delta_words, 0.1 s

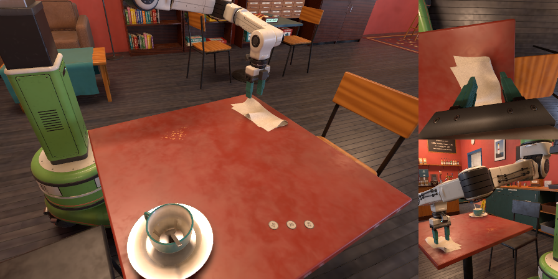R 213 447 962, 1 100 0, 84 -1 53, 52. Camera 1249, 2 59 81, 100 -3 0

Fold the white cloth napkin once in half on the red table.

R left 15 down 17 away 11 ccw 1 tipleft 1
